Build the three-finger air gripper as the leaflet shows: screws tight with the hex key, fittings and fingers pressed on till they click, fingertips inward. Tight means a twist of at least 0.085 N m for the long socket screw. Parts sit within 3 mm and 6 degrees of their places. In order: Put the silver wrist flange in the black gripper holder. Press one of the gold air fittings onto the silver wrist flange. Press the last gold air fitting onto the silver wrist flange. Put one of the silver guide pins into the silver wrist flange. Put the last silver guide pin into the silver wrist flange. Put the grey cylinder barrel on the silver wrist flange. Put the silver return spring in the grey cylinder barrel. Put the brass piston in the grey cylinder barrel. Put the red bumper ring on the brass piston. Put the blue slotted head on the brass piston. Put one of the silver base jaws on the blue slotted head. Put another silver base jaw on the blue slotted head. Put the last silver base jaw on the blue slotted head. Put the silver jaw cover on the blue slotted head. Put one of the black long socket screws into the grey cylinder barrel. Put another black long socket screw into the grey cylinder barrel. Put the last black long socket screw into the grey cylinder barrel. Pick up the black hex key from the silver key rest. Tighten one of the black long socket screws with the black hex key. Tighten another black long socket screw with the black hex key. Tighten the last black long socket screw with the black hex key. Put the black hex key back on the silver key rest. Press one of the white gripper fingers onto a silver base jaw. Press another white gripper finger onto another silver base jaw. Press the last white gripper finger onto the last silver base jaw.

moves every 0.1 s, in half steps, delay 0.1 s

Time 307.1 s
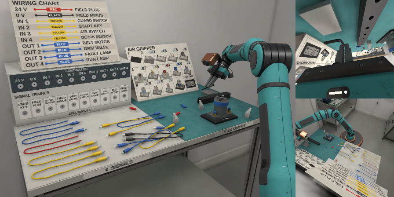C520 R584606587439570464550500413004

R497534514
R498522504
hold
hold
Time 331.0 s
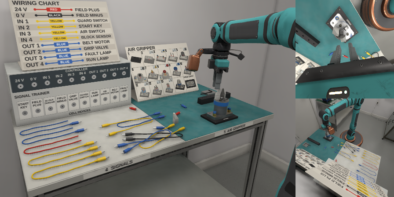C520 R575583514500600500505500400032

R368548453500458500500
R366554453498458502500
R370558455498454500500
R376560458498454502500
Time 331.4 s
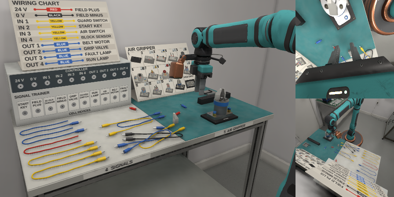C520 R554589507501600501527500404032

R394562464500464502500
R415560470
R447552479
R473540489
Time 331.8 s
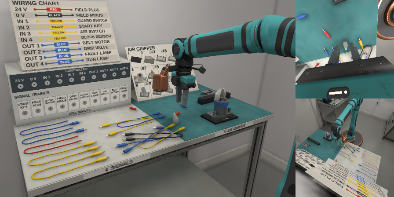C520 R535600501501600500547500412032

R490524495
hold
hold
R502500498
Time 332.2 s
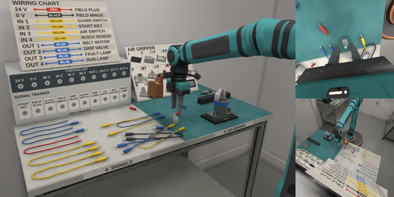C520 R533604500500600500547500412032

hold
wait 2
R500512498
R498526498
R498544498
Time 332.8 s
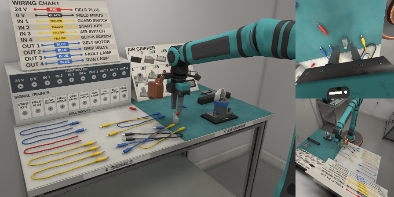C520 R533605500500600500547500412032

R500554498
R502554498
R502548498
R502532498
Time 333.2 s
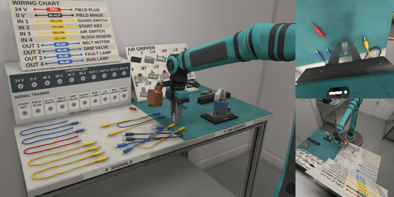C520 R532615500500600500547500412032

R500518498500500500476
hold
hold
hold
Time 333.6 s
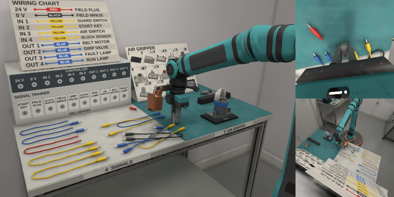C520 R532617500500600500547500412017

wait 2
R506478498
R516460497
R532442492500508500500
R547442488500514500500
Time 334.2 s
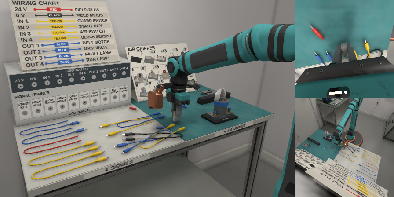C520 R534613500500600500547500412017

R541456490
R526476493500508500500
hold
hold
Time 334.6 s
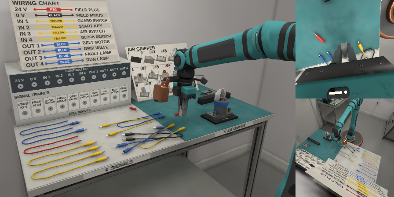C520 R539608498500600500542500409017

hold
R518488495500520500500
R539476490500540500500
R571462484500566500500
R599452481500582500500
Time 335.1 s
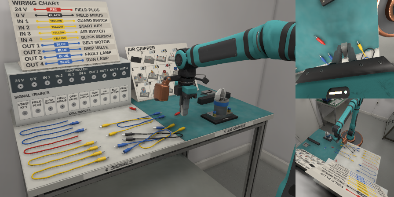C520 R542606498500600500530500405017

R621444486502594500500
R632440497500602498500
R633438521500606498500
R628438543500608498500
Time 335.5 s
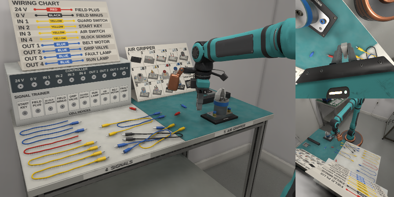C520 R561597496499600500478500402017

R617444558500610498500
R605454563500606498500
R589470561500586498500
R573486552500560498500
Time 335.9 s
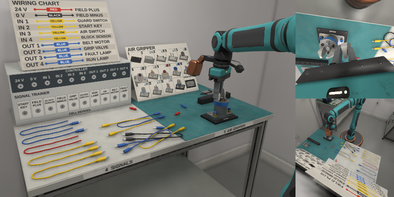C520 R577590504499600499431499427017

R550504535
R529512518502514498500
R512514507
hold
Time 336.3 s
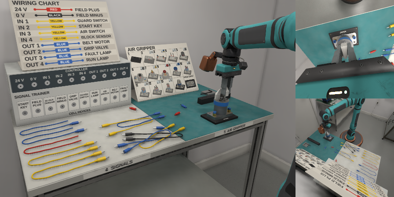C520 R587589511499600500415499448017

hold
hold
hold
R500502498
R498506498
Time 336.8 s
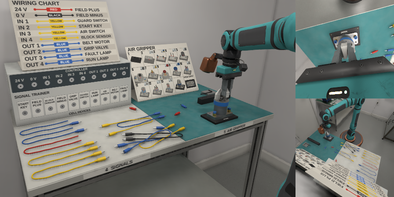C520 R587590512500600500414500448017

R500508498
R500508498
R500508498
R500508498
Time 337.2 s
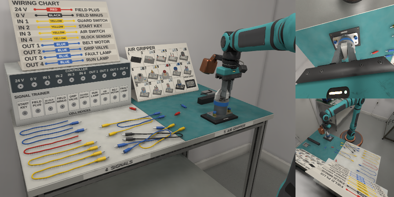C520 R587592511500600500414500448017

hold
hold
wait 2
R500504498
R498508500
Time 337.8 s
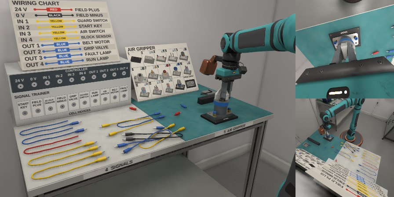C520 R587593511500600500414500448017

R498512500
R498510498
R500508498
R500508498
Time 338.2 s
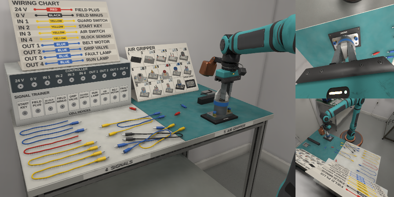C520 R587594512500600500414500448017

R500508498
hold
R500504498
R500502498
R500498498
R500494498
hold
hold
R500494498
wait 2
R500496498500502500500
R500498498500504500500
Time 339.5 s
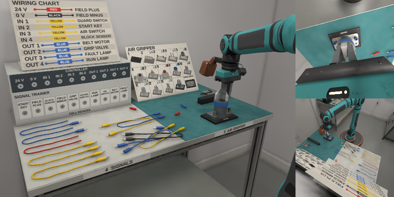C520 R587594512500600500414500448017

R500500498
R500500498500502500514
R500500498500500500506
hold
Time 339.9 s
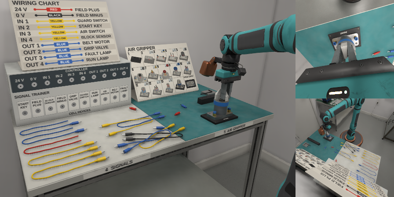C520 R587594512500600500414500450017

hold
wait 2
R502482498
R502462498
R500430498
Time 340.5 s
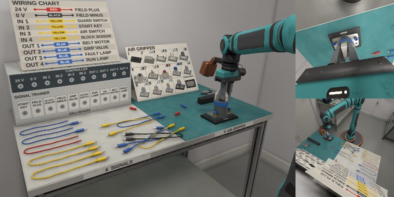C520 R587594512500600500414500449023

R500406494
R501390478
R504388458500502500537
R507398434
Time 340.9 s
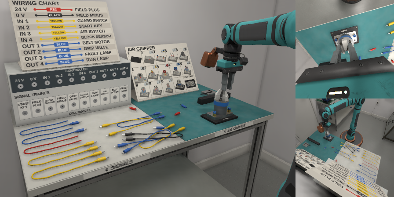C520 R587579510500600500414500449023

R508416422
R508440428
R505460446
R502478468
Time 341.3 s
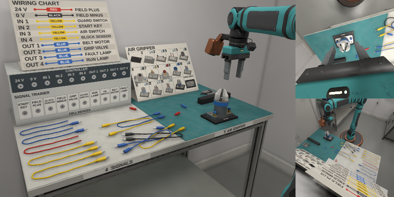C520 R588567500500600500413500450060

hold
hold
hold
hold
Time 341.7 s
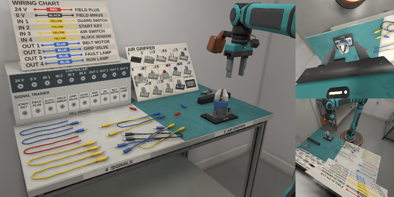C520 R589565497500600500413500450060

hold
hold
hold
hold
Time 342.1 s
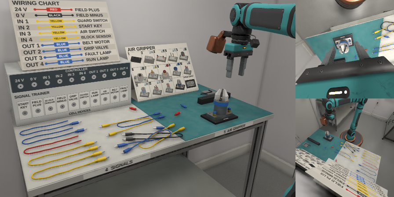C520 R589565496500600500413500450060

hold
hold
hold
hold
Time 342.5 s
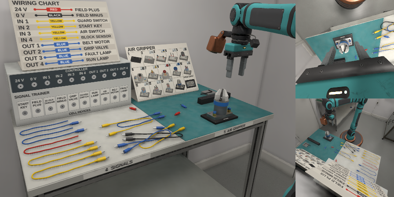C520 R589565496500600500413500450060

done
